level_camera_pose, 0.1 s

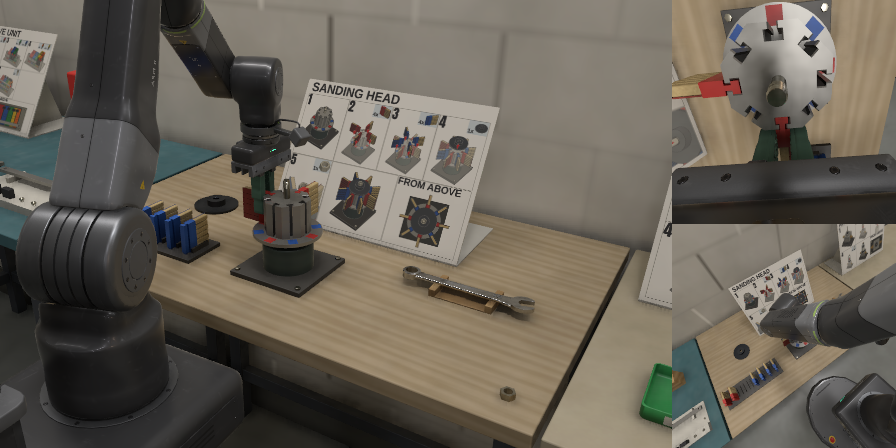R -125 489 1131, 0 100 0, -53 -1 -85, 11. Base. Camera 603, 0 42 91, 100 -1 0
R469622533500600500447499415011 B500500500

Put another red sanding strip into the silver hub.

R468623533500600500447499415000
